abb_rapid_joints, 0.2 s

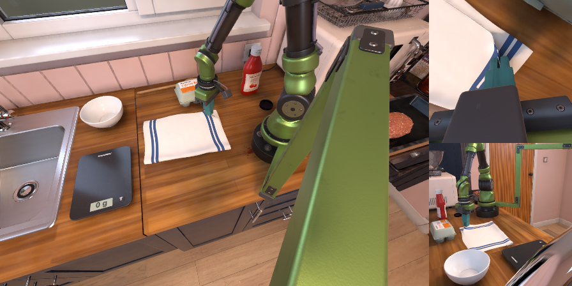R joints -3 15 -5 136 -7 35 -8, 281 -8 35, -1 0 -100, -7 -100 1, 2. Camera 15 436 537, 28 -51 -81, -88 -47 0
MoveAbsJ [-3.2,14.6,-5.1,135.9,-6.9,34.7,-8.0], vmax, fine, tool0;
g_MoveTo 2.3;

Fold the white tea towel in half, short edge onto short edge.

MoveAbsJ [-1.6,15.3,-5.1,136.1,-5.7,33.0,-9.6], vmax, fine, tool0;
g_MoveTo 1.5;
